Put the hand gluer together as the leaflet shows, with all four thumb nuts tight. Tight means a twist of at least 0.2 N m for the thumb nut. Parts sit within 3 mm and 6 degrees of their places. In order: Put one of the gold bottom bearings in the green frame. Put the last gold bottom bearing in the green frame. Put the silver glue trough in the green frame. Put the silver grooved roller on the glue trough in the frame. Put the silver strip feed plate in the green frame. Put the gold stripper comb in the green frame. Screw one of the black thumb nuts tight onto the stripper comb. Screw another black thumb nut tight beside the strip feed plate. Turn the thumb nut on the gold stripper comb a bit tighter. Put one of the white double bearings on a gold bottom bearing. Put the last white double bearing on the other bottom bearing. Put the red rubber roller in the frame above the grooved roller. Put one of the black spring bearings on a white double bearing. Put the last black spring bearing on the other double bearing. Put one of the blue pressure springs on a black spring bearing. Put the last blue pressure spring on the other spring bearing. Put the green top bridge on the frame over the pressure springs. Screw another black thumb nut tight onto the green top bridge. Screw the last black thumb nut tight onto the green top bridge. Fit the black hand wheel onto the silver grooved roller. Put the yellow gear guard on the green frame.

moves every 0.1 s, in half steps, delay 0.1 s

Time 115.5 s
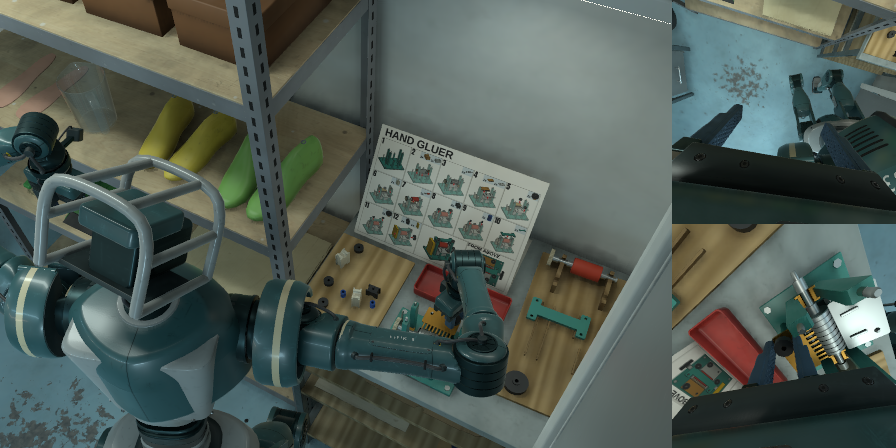C552 R555833441496600501418497443025e552749373 L372748453497600499587502450110e303726447

R500500500502578499500
R500500500502578499500
R500500500501580502500
R500500500500578500500
R500500500500578500500
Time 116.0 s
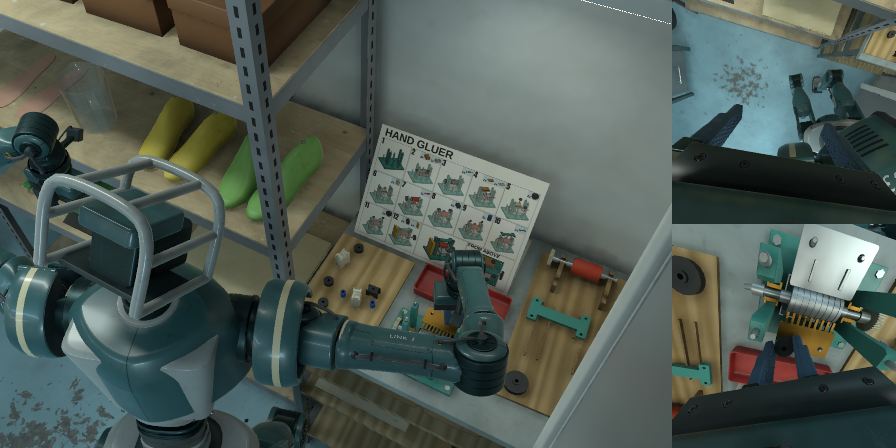C552 R556833444498600504401497514025e552748373 L372748453497600499587502450110e303726447

R500500500500580500500
R500500500500580500500
R500500500502578499500
R500500500502578499500
R500500500500580500500
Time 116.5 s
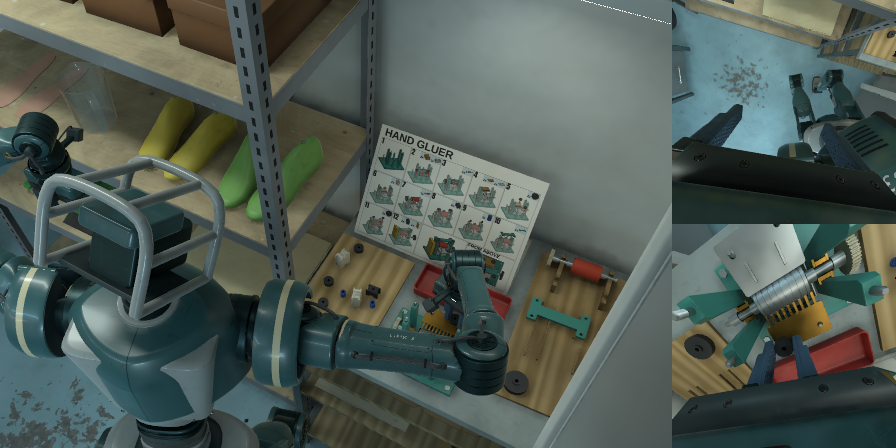C552 R558833445502600505436497577025e552748373 L372748453497600499587502450110e303726447

R500500500501580502500
R500500500501580502500
R500500500500578500500
R500500500500578500500
R500500500500578500500
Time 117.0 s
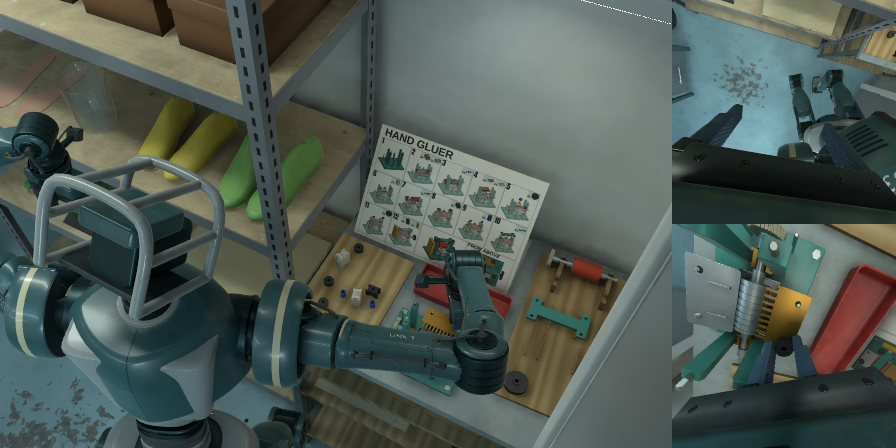C552 R561833445504600503505497600025e552748374 L372748453497600499587502450110e303726447

R500500500500580500500
R500500500500578500500
R500500500502578499500
R500500500502576499500
R500500500500550500500
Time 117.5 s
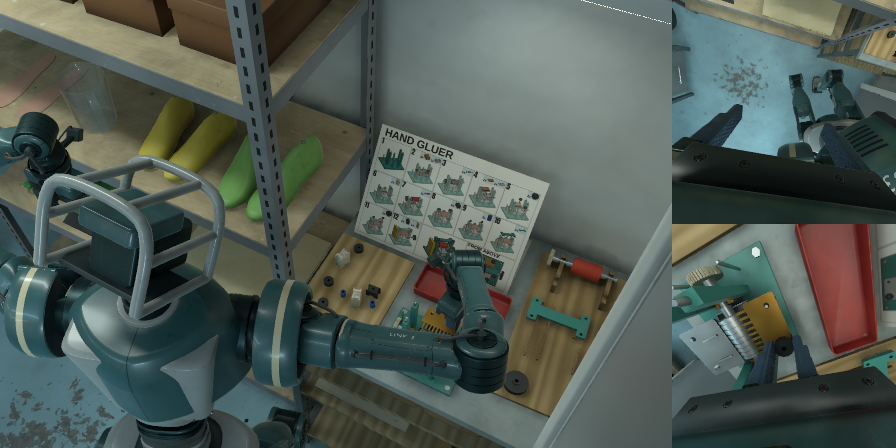C552 R562833443506600500571496570025e552747374 L372748453497600499587502450110e303726447

hold
hold
R500500500500500500515
R500500500500500500514
hold
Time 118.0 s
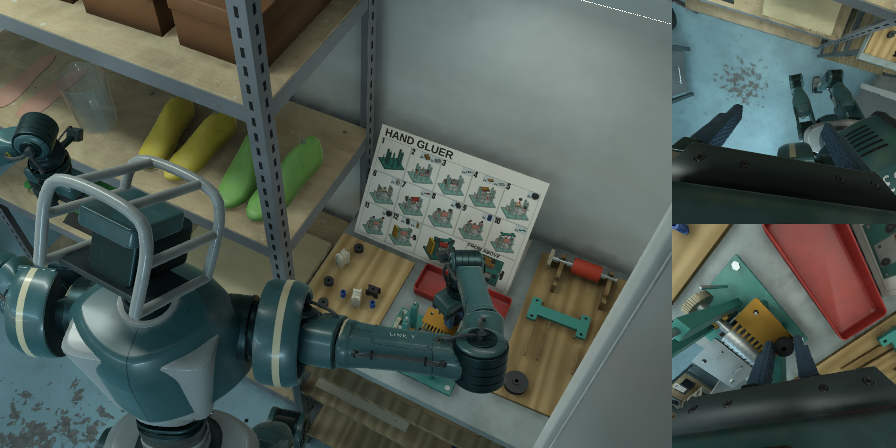C552 R562833442505600499581496559036e552747374 L372748453497600499587502450110e303726447

hold
hold
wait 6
R500500500500488500500
R500500500500464500500
R500500500500446500500
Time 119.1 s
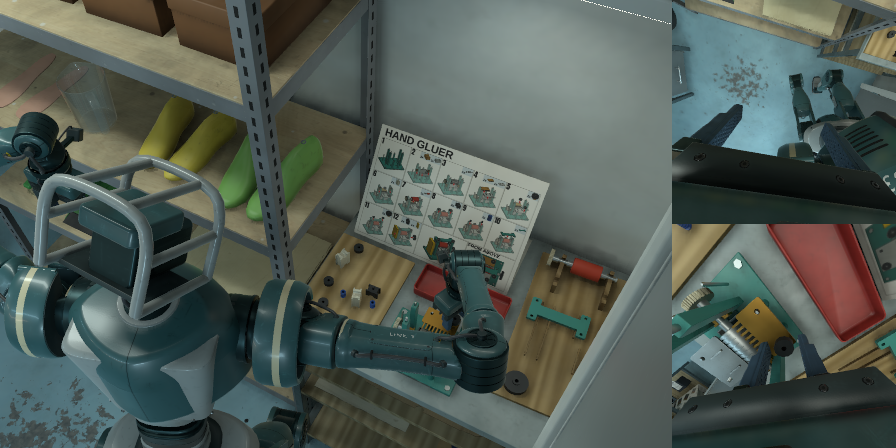C552 R562833443506600499573496568039e552747374 L372748453497600499587502450110e303726447

R500500500500440500500
R500500500500440500500
R500500500500438500500
R500500500500438500500
R500500500499438498500
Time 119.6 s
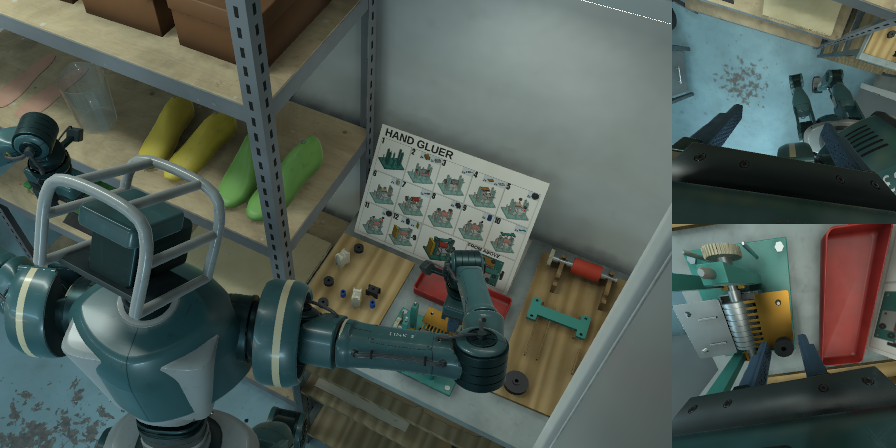C552 R561833444505600502524496597039e552747374 L372748453497600499587502450110e303726447

R500500500499438498500
R500500500500438500500
R500500500500438500500
R502500499500440500500
R502500499500440500500
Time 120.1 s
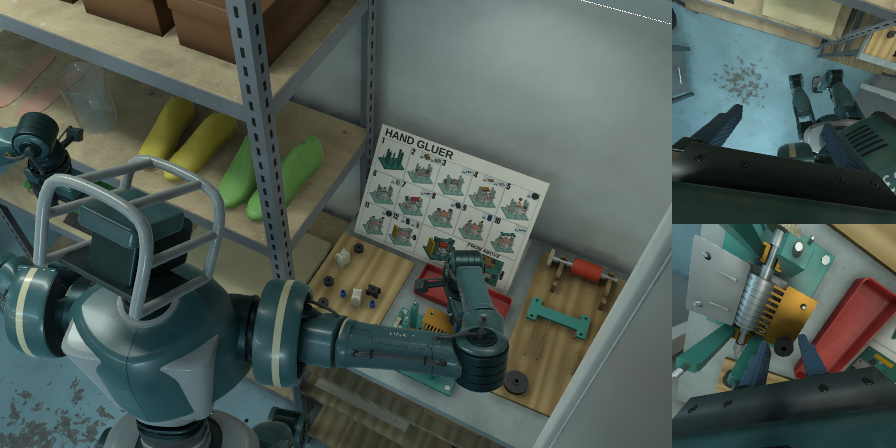C552 R559833445503600505461497592039e552746374 L372748453497600499587502450110e303726447

R500500500500440500500
R500500500500438500500
R500500500500438500500
R500500500500440500500
R500500500500438500500
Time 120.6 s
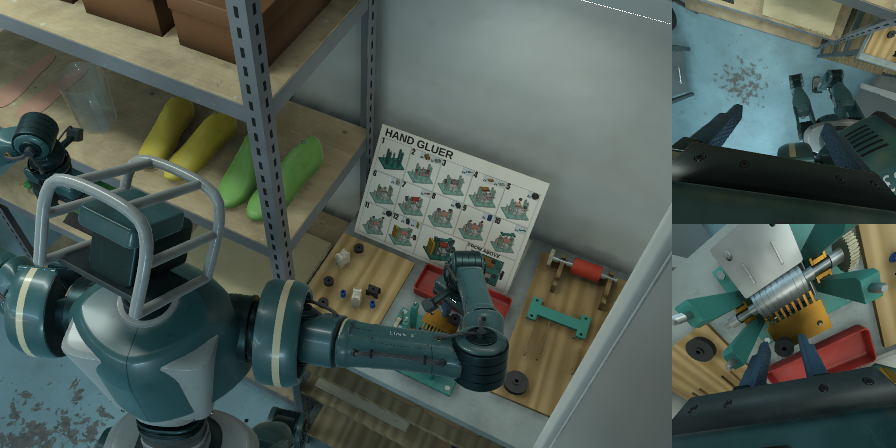C552 R557833445500600505420497560039e552746374 L372748453497600499587502450110e303726447

R500500500500438500500
R500500500499440498500
R498500501499440498500
R498500501500438500500
R500500500500438500500
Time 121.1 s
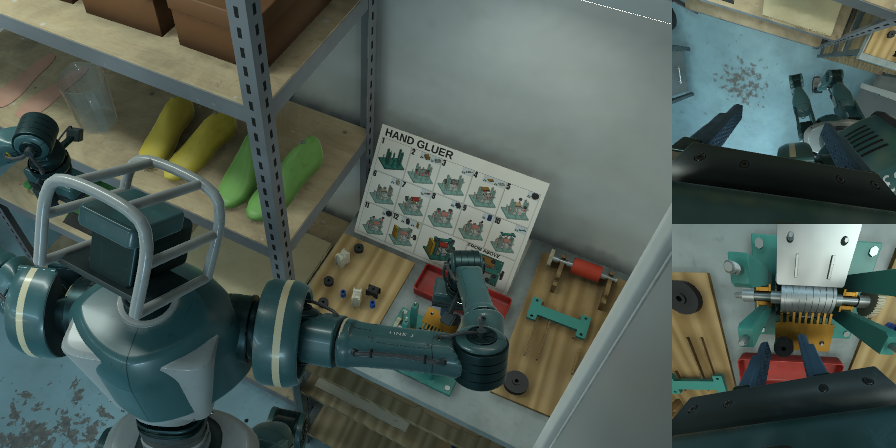C552 R555833444498600505400498506039e552746374 L372748453497600499587502450110e303726447

R502500499500440500500
R502500499498440501500
R501500502500440500500
R500500503500438500500
R500500500500450500500
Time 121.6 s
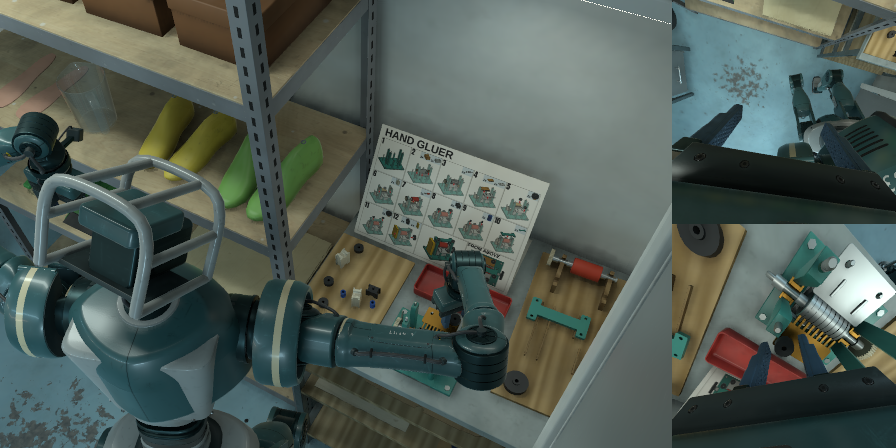C552 R555833442496600502413498451039e552746374 L372748453497600499587502450110e303726447

R500500500500474500500
hold
R499500498
hold
hold
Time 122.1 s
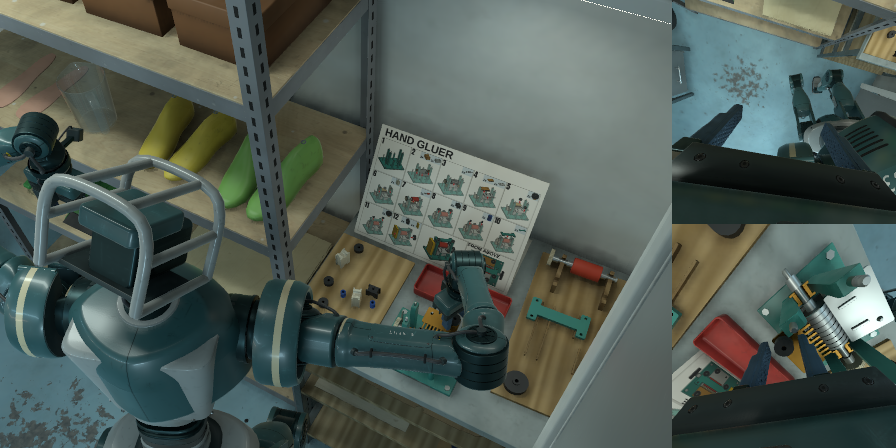C552 R555833441496600502419498441039e552746374 L372748453497600499587502450110e303726447

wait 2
R500500500500500500496
hold
R500500500500500500496
hold
R500500500500500500496
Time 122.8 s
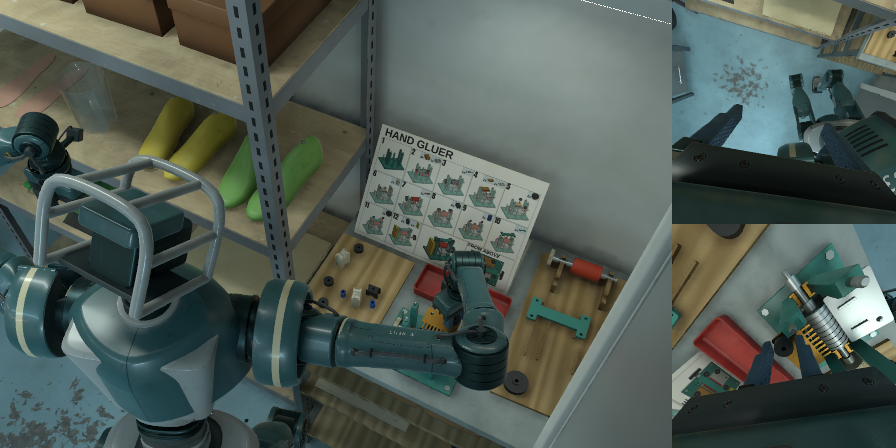C552 R555833441496600502419498441031e552745374 L372748453497600499587502450110e303726447

hold
R500500500500500500496
hold
hold
hold
R500500500500500500496
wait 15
R500500500500516500500
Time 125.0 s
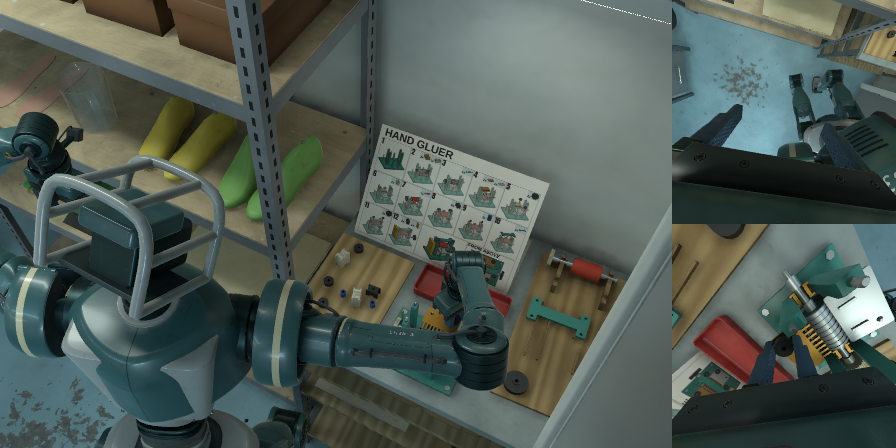C552 R555833441496600502419498441025e552746374 L372748453497600499587502450110e303726447

R500500500500546500500
R500500500500570500500
R500500500500578500500
R500500500500580500500
R500500500500580500500
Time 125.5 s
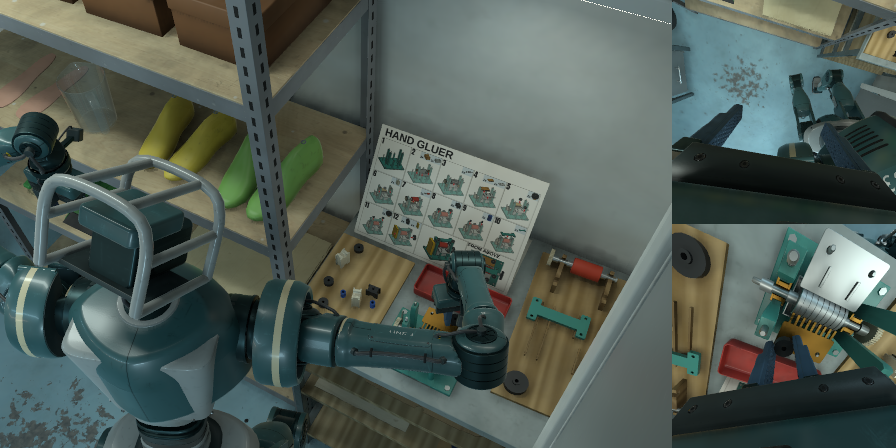C552 R556833443497600504400498497025e552745375 L372748453497600499587502450110e303726447

R500500500500580500500
R500500500500578500500
R500500500500578500500
R500500500502580499500
R500500500502580499500
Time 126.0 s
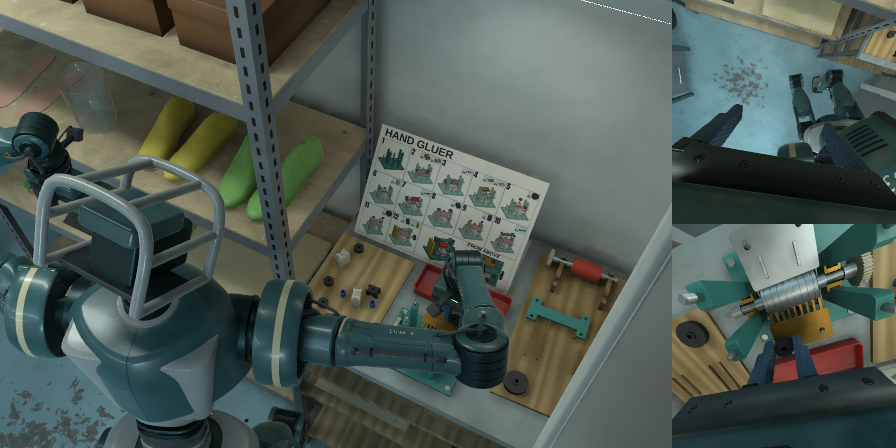C552 R557833445501600505425498566025e552745375 L372748453497600499587502450110e303726447

R500500500501580502500
R500500500501580502500
R500500500500580500500
R500500500500578500500
R500500500500578500500
